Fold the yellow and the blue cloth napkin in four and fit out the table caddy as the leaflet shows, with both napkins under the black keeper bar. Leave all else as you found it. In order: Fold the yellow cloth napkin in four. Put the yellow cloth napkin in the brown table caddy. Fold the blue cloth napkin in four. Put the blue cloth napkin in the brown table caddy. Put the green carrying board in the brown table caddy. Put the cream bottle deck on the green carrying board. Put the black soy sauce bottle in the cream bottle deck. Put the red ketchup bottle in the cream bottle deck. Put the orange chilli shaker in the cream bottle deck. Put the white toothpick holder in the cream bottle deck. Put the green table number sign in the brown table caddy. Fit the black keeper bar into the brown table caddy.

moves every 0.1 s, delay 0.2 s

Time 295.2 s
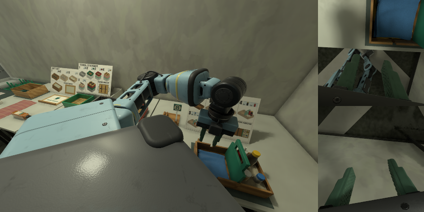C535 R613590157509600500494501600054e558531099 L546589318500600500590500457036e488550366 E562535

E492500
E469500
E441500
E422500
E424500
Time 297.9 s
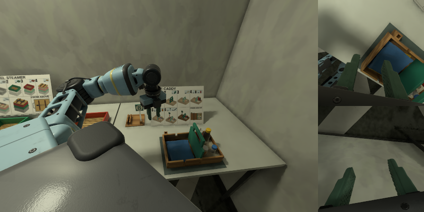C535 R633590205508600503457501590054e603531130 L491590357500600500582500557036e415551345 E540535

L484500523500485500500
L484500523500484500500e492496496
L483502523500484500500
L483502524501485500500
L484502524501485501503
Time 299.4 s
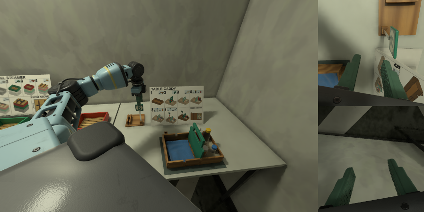C535 R633590205508600503457501590054e603531130 L467597398501600500508500600034e413552344 E540535

L493506515500491500495
L495504510500494500500
L498502505501497500500
hold
L500499500500500500500
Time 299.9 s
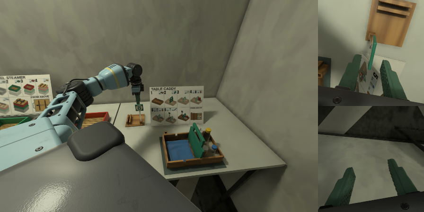C535 R633590205508600503457501590054e603531130 L463600406500600500490500600032e416553345 E540535

hold
hold
hold
L500505500500499500503
L501510500500499500493
L501516500500499500500e499501500
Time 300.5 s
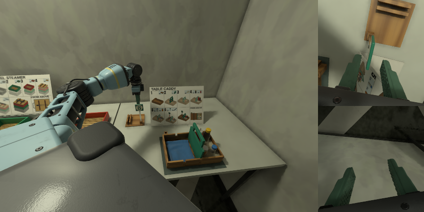C535 R633590205508600503457501590054e603531130 L463601406500600500489500599035e416553346 E540535

L501521500500499500488
L499523500
L499521500
L499516499
L500511499
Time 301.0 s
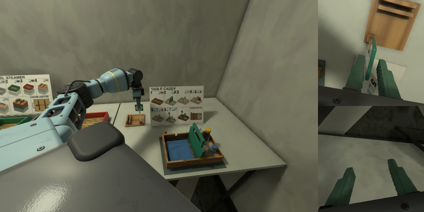C535 R632590205508600503457501590054e603531130 L463610406500600500488500599021e416556345 E540535

hold
L500501500500500500503
hold
L500500500500500500495
hold
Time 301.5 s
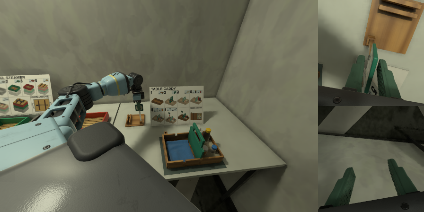C535 R632590205508600503457501590054e603531130 L463614406500600500488500599024e415556345 E540535

hold
L500500500500500500490
hold
L501500499500500500492
hold
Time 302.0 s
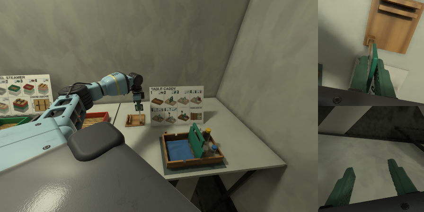C535 R632590205508600503457501590054e603531130 L463614406500600500488500599008e415556345 E540535

hold
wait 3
L500498500
L500495500
L500492500
L500489500
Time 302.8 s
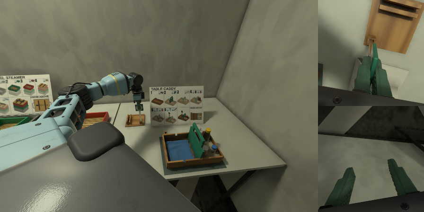C535 R632590205508600503457501590054e603531130 L463613405500600500488500599005e415556345 E540535

L500486500
L500484500
L500483500
L500483500
L500489500
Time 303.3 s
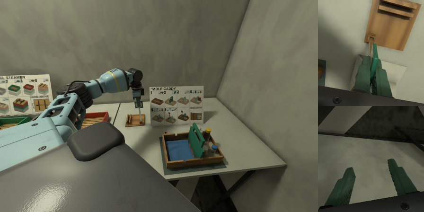C535 R632590205508600503457501590054e603531130 L463606406500600500488500599005e415554345 E540535

hold
hold
L503495498
L507489494
L513484490
L517484487500499500500
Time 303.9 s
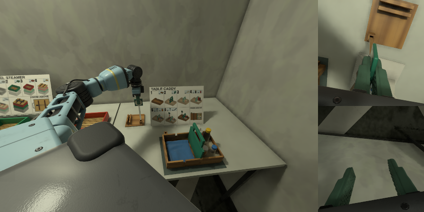C535 R632590205508600503457501590054e603531130 L464601405500600500488500599005e416553345 E540535

L520487485
L521492484
L523496484e507496502
L525498483
L526498482
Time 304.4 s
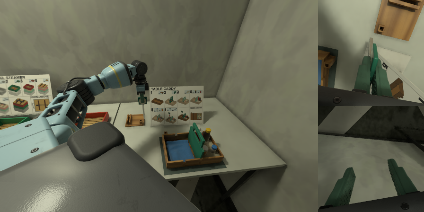C535 R632590205508600503457501590054e603531130 L475595397500600500487500599005e418552346 E540535

L524502481
L523499482
L524499482
L524499482
L524499481
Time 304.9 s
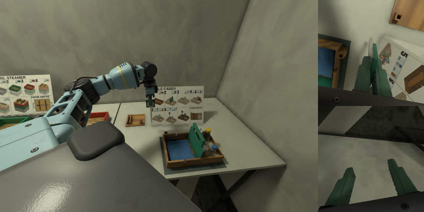C535 R633590205508600503457501590054e604531131 L488595388500600500487500599005e424552348 E540535

L524499482
L524500482e515498505
L524501483
L523502484
L521503485
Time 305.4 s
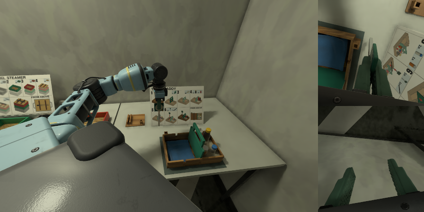C535 R632590205508600503457501590054e603531130 L501595378500600500487500599005e431552351 E540535

L517506487
L512506490
L508505494
L504503497
hold
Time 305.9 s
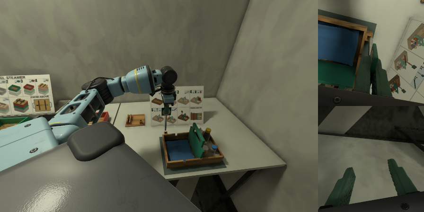C535 R632590205508600503457501590054e603531130 L510597371500600500487500599005e437553352 E540535

L500499500
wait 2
L500500500
L499501500
L498503499
L497505499
L498506500
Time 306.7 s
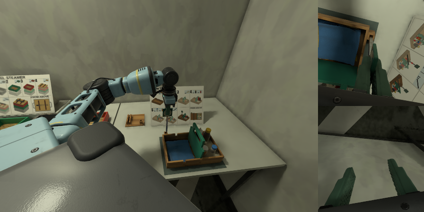C535 R632590205508600503457501590054e603531130 L511598371500600500487500599005e436554351 E540535

L500505500
hold
hold
hold
L500501500
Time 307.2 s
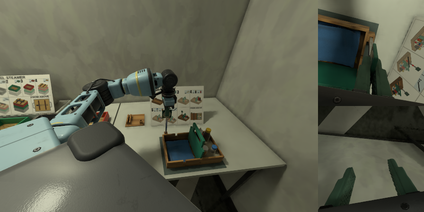C535 R632590205508600503457501590054e603531130 L510600371500600500487500599005e436555351 E540535

L500502500
L500504500
L500505500
L500505500
L500504500
L500505500
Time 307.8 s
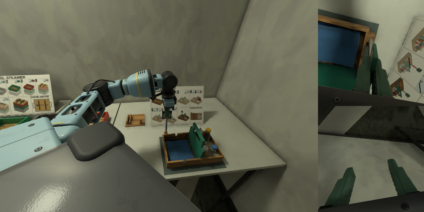C535 R632590205508600503457501590054e603531130 L510602371500600500487500599005e436555351 E540535

L500505499
L500506499
L500506500
L500506500
L501506500
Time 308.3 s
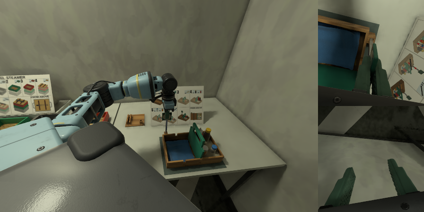C535 R632590205508600503457501590054e603531130 L510605370500600500487500599005e436557351 E540535

L501506500
L500505500
L500505500
L500506500
L500506500
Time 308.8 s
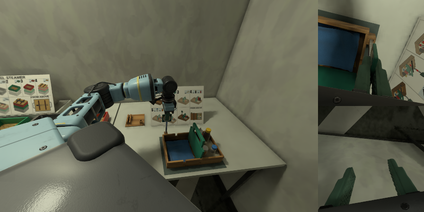C535 R632590205508600503457501590054e603531130 L510608371500600500487500599005e436558351 E540535

L500506500
L500506500e500498500
L500506500
L500504500
L500505500
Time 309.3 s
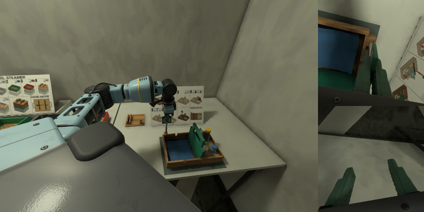C535 R633590205508600503457501590054e603531130 L510611371500600500487500599005e436558351 E540535

L500504500
L500504500
L500504500
L500503500
L500503500
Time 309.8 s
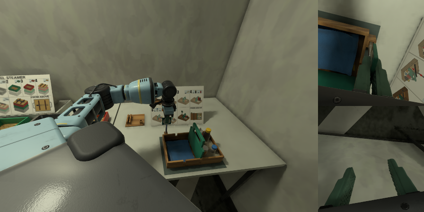C535 R632590205508600503457501590054e603531130 L510614371500600500487500599005e436559351 E540535

hold
L499503500
L500500500
hold
hold
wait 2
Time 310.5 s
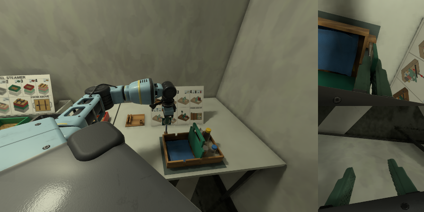C535 R632590205508600503457501590054e603531130 L510614371500600500487500599005e436559351 E540535

hold
L500500500500500500519
hold
hold
hold
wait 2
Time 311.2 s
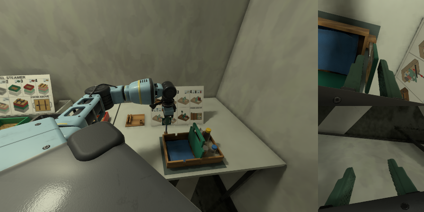C535 R632590205508600503457501590054e603531130 L510614371500600500487500599024e436559351 E540535

L499494500
L499486501500500500505
L499477501
L499473499
L496472495
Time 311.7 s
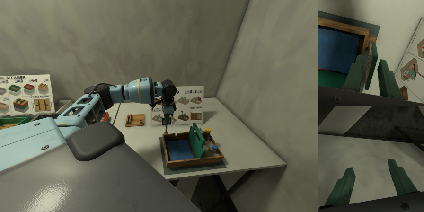C535 R632590205508600503457501590054e603531130 L510610371500600500487500599029e435557351 E540535

L492474490
L488478485
L486481482500500500503
L485482480
L486482481
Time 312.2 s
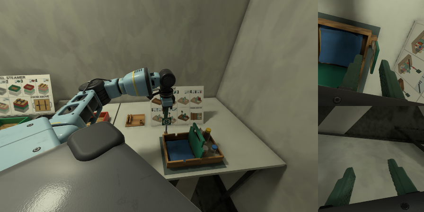C535 R632590205508600503457501590054e603531130 L506596366500600501487499599029e430553350 E540535

L489486485
L494492490
L497496495
L499498499500500500504
hold
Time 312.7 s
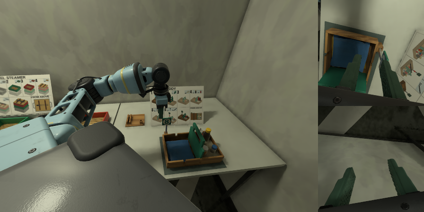C535 R633590205508600503457501590054e603531130 L500589358500600501487499599032e425551349 E540535

L501500500500500500497
hold
hold
hold
B500500502
